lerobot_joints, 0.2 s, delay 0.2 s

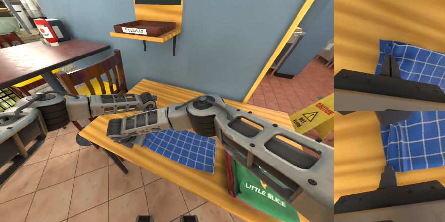R joints 74 -21 -113 62 -115 77 -65, 412 134 16, 32 -16 -93, -39 -92 2, 0. L joints 73 21 -99 78 -111 62 40, 515 62 21, 20 -10 -97, -39 -92 1, 2. Torso joints 446. Base. Head 0 45. Camera 121 0 522, 71 0 -71, 0 -100 0
{"right_j1.pos": 74.5, "right_j2.pos": -21.1, "right_j3.pos": -113.0, "right_j4.pos": 61.6, "right_j5.pos": -115.0, "right_j6.pos": 77.5, "right_j7.pos": -64.5, "right_grip.pos": 0, "left_j1.pos": 73.5, "left_j2.pos": 21.0, "left_j3.pos": -99.1, "left_j4.pos": 78.3, "left_j5.pos": -110.7, "left_j6.pos": 62.0, "left_j7.pos": 40.5, "left_grip.pos": 2, "t1.pos": 446.0, "forward.pos": 0.0, "left.pos": 0.0, "turn_left.pos": 0.0, "pan.pos": 0.0, "tilt.pos": 45.0}

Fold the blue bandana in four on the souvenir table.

{"right_j1.pos": 75.9, "right_j2.pos": -20.1, "right_j3.pos": -111.9, "right_j4.pos": 63.7, "right_j5.pos": -114.2, "right_j6.pos": 78.2, "right_j7.pos": -64.4, "right_grip.pos": 6, "left_j1.pos": 74.7, "left_j2.pos": 21.6, "left_j3.pos": -98.5, "left_j4.pos": 79.3, "left_j5.pos": -109.9, "left_j6.pos": 63.1, "left_j7.pos": 40.3, "left_grip.pos": 6, "t1.pos": 446.0, "forward.pos": 0.0, "left.pos": 0.0, "turn_left.pos": 0.0, "pan.pos": 0.0, "tilt.pos": 45.0}
